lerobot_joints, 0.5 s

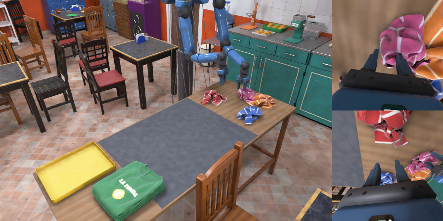R joints -6 7 103 2 -102 -14, 500 -166 1005, 13 5 -99, -34 94 0, 40. L joints -17 20 59 0 -79 -73, 522 82 861, 0 0 -100, 100 1 0, 50. Torso joints 845. Base. Camera 1638 -1681 1981, -65 52 -56, 64 77 -3
{"right_j1.pos": -5.7, "right_j2.pos": 7.1, "right_j3.pos": 102.7, "right_j4.pos": 2.2, "right_j5.pos": -102.0, "right_j6.pos": -13.8, "right_grip.pos": 43, "left_j1.pos": -16.8, "left_j2.pos": 19.8, "left_j3.pos": 59.4, "left_j4.pos": 0.1, "left_j5.pos": -79.3, "left_j6.pos": -72.8, "left_grip.pos": 53, "t1.pos": 845.0, "forward.pos": 0.0, "left.pos": 0.0, "turn_left.pos": 0.0}

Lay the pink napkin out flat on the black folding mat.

{"right_j1.pos": -5.7, "right_j2.pos": 7.1, "right_j3.pos": 102.7, "right_j4.pos": 2.2, "right_j5.pos": -102.0, "right_j6.pos": -13.8, "right_grip.pos": 43, "left_j1.pos": -16.7, "left_j2.pos": 19.8, "left_j3.pos": 58.8, "left_j4.pos": 0.1, "left_j5.pos": -78.7, "left_j6.pos": -72.8, "left_grip.pos": 42, "t1.pos": 845.0, "forward.pos": -0.1, "left.pos": 0.1, "turn_left.pos": 0.0}
